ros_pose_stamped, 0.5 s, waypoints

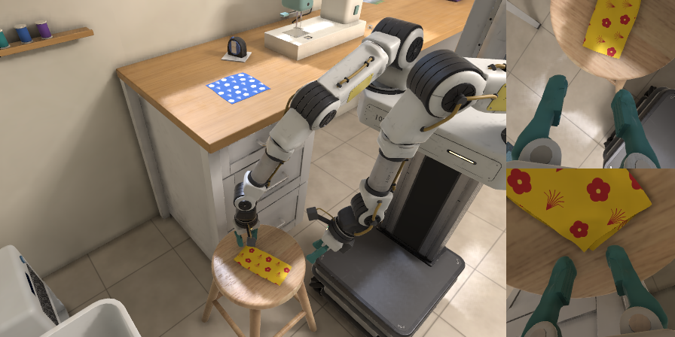R 462 -283 484, 0 1 -100, 97 -25 0, 30. L 403 -67 603, 39 -33 -86, -89 -39 -25, 43. Camera 846 219 1332, -48 -58 -66, -77 64 -1
right_pose: {position: {x: 0.4624, y: -0.2831, z: 0.4842}, orientation: {x: -0.791, y: -0.612, z: -0.004, w: 0.001}}
right_gripper: {position: 0.0298}
left_pose: {position: {x: 0.4028, y: -0.0668, z: 0.6033}, orientation: {x: 0.789, y: -0.553, z: 0.265, w: 0.025}}
left_gripper: {position: 0.0434}

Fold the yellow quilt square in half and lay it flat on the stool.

right_pose: {position: {x: 0.4510, y: -0.2658, z: 0.5785}, orientation: {x: -0.729, y: -0.676, z: -0.104, w: 0.010}}
right_gripper: {position: 0.0579}
left_pose: {position: {x: 0.4027, y: -0.0667, z: 0.6034}, orientation: {x: 0.789, y: -0.555, z: 0.262, w: 0.024}}
